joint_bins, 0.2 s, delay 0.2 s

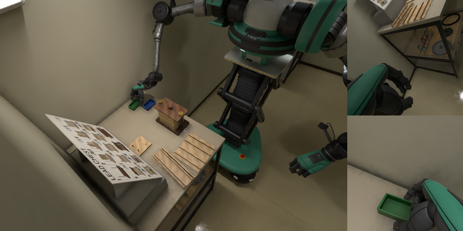R joints 76 66 -123 90 -159 54 -15, 469 -483 823, 46 5 -89, 12 -99 0, 33, tips 15 14 125, 15 80 125, 6 44 75, -10 40 67, -21 39 59. L joints -33 38 26 106 75 -61 -56, 306 409 845, 0 0 -100, -80 60 0, 13, tips 15 -33 124, 24 -61 125, 7 -61 125, -10 -40 66, -21 -39 60. Torso joints 365. Base. Camera 862 297 1672, -41 -48 -78, -67 74 -9

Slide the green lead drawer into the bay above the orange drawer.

128 128 128 128 128 128 128 30 128 130 128 128 125 128 128 128 128 128 128 128 128 128 128 128 128 128 128 128 128 128 35 128 128 128 128 128 128 128 128 128 128 128 128 128 128 128 128 128 128 128
